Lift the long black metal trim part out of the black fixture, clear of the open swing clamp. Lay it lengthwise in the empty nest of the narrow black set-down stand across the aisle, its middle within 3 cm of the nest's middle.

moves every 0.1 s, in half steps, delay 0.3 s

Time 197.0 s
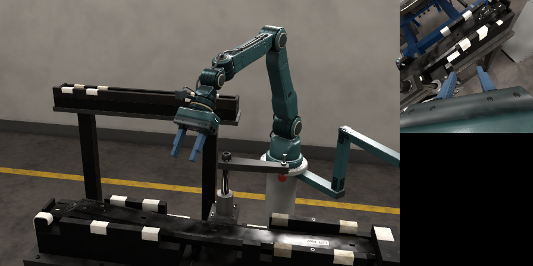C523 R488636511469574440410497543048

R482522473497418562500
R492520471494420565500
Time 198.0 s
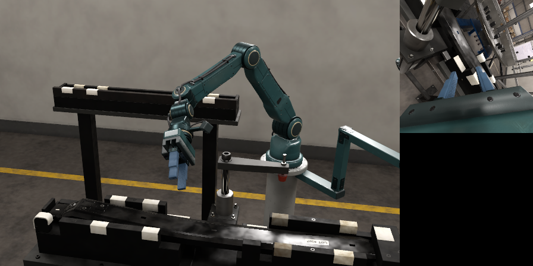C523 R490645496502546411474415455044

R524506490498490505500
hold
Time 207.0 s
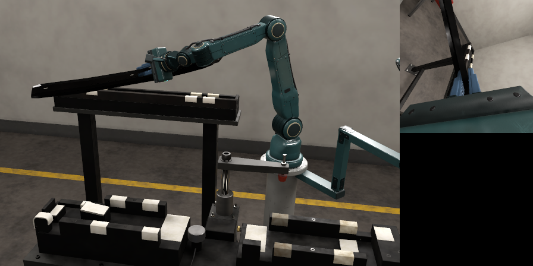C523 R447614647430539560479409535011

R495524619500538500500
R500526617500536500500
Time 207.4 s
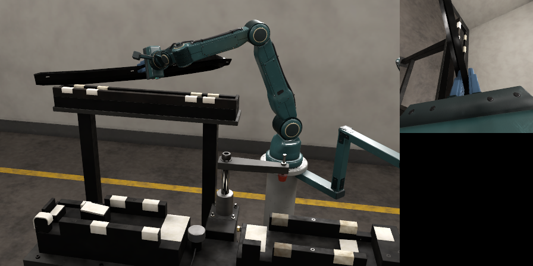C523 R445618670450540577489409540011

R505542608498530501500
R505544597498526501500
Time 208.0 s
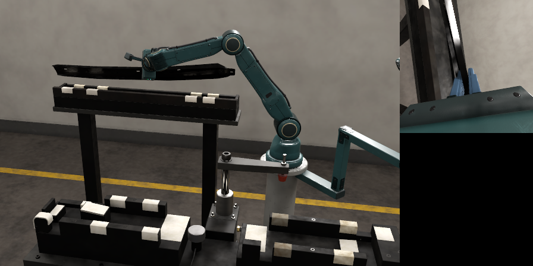C523 R446630704479542588504410544011

R501508519
R500500506
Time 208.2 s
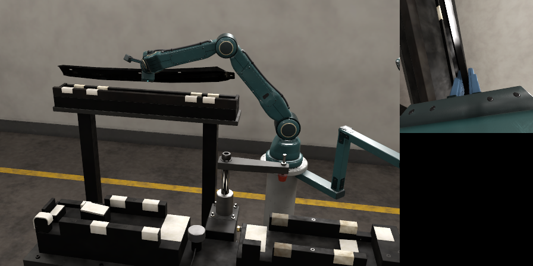C523 R447633709484543589505410544011

R500498500502500499500
hold
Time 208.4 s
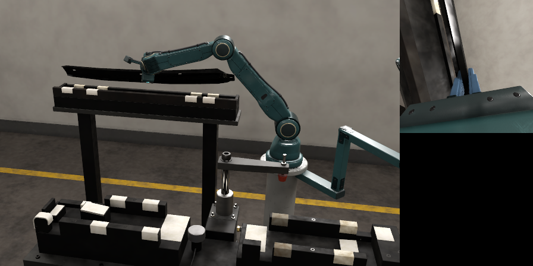C523 R447634712486543589507411544011

R499498498502502499500
hold
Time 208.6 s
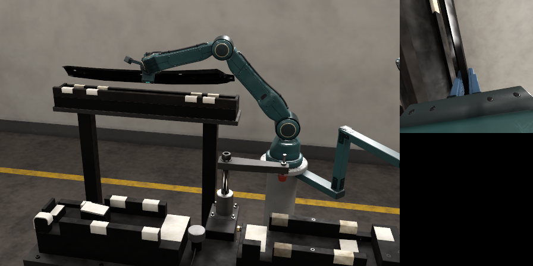C523 R447634713486543589507411544011

R500498500503500501500
hold
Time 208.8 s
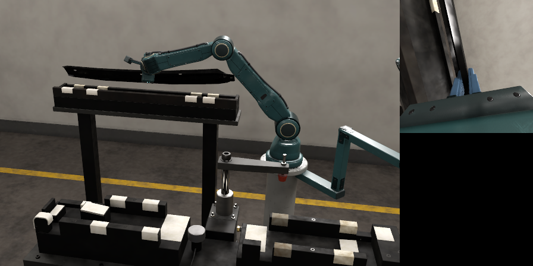C523 R447634713486543589507410544011

hold
hold
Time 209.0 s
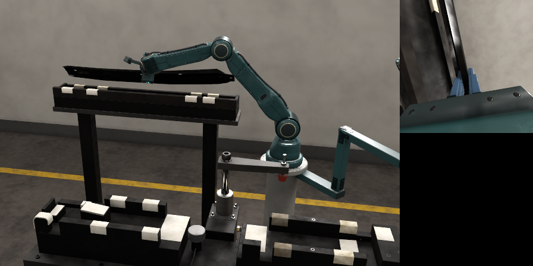C523 R447634713486542590507410544011

R499516498
R499534498500500500500
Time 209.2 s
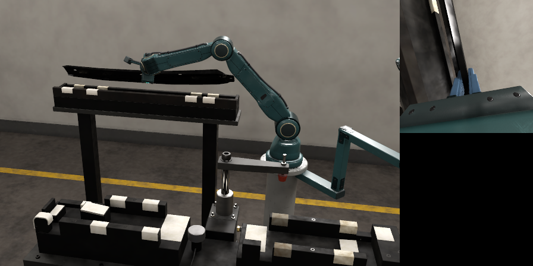C523 R447634713486542590507410543011

R499546498497500499500
R500542500
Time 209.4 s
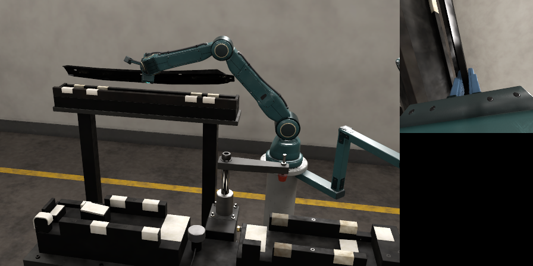C523 R447635713486542590508410543011

R498538501497500499500
R499534503497500499500
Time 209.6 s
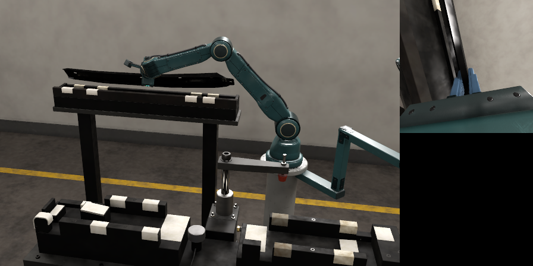C523 R447641712486543589507411544011

R501524502
R501518502498500501514
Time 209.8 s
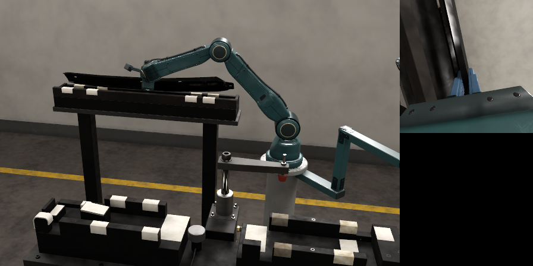C523 R447644713486544589507411545011

R500508500500500500513
R500504500
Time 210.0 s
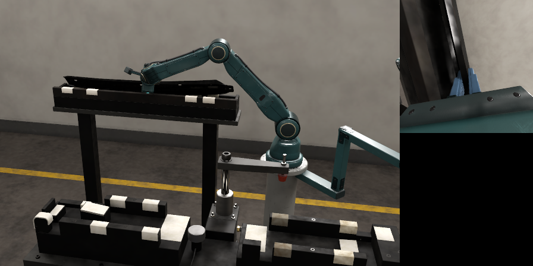C523 R447647713486545588507412546011

hold
R500500500497500499509
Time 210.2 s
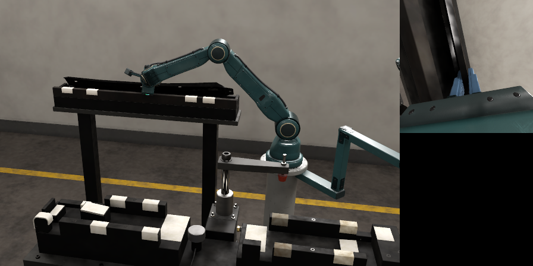C523 R447648713485545588508412546012

R501502502487500501500
R501502502477500503516
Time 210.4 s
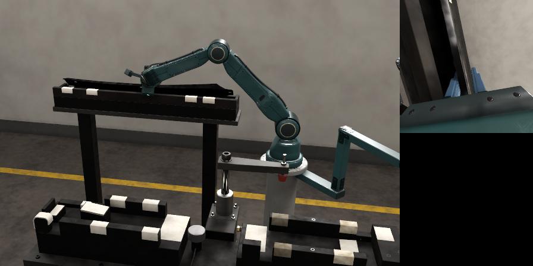C523 R447648713486545588507412546024

R500502500470500506500
R498502496464500506500
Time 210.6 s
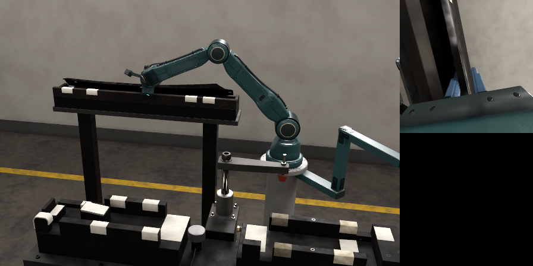C523 R447648713486547587508413549024

R499498492462500507500
R498498486461500505500
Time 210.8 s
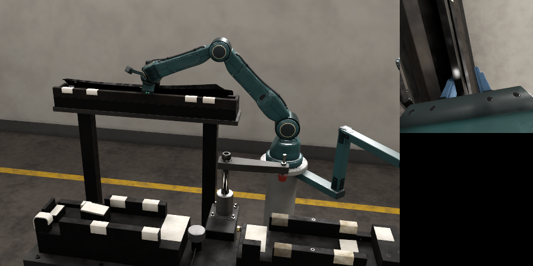C523 R447649713485558580510420559040

R497496482461500505500
R496494480461500505500
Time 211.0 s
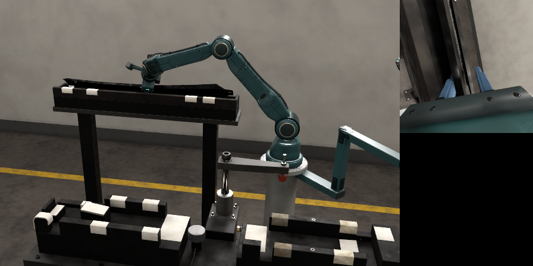C523 R447649712483567572511429569040

R499490481464500506500
R500488483464500506500
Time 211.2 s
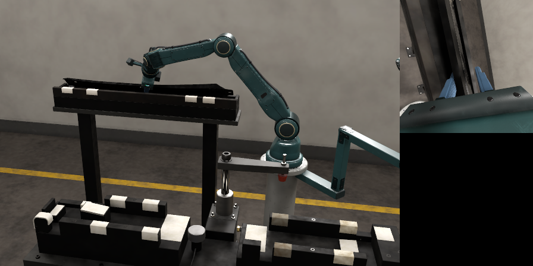C523 R446649711483574565512436576040

R500488489467500505500
R500494494474500504500
